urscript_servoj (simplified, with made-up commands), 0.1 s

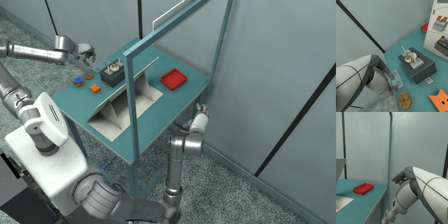R joints 27 24 -3 129 38 -74 41, 643 -167 165, 34 63 -70, 89 2 45, 104, tips 9 -10 133, 25 112 135, 7 113 135, -11 113 131. L joints 89 112 -105 131 56 -41 63, 531 498 124, 7 1 -100, -99 -12 -7, 9, tips 16 -32 134, 17 -69 136, 7 -46 78, -10 -43 71. Torso joints 640. Base. Camera -19 -591 1220, 45 39 -80, 70 -71 5
right: servoj([0.4683, 0.4114, -0.0448, 2.2535, 0.6695, -1.2846, 0.7146])
right: rq_move(0)
right: set_thumb([0.009, -0.010, 0.133])
right: set_index([0.025, 0.112, 0.135])
right: set_middle([0.007, 0.113, 0.135])
right: set_ring([-0.011, 0.113, 0.131])
left: servoj([1.5524, 1.9564, -1.8283, 2.2783, 0.9699, -0.7183, 1.0957])
left: rq_move(233)
left: set_thumb([0.016, -0.032, 0.134])
left: set_index([0.017, -0.069, 0.136])
left: set_middle([0.007, -0.046, 0.078])
left: set_ring([-0.010, -0.043, 0.071])
set_torso([0.640])
set_base([0.000, 0.000, 0.0000])

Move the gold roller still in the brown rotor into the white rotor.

right: servoj([0.4690, 0.4110, -0.0457, 2.2499, 0.6682, -1.2836, 0.7139])
left: servoj([1.4573, 1.9620, -1.8946, 2.2718, 0.7792, -0.6113, 1.2102])
left: set_middle([0.007, -0.047, 0.079])
left: set_ring([-0.011, -0.043, 0.071])
set_base([0.000, 0.000, 0.0006])
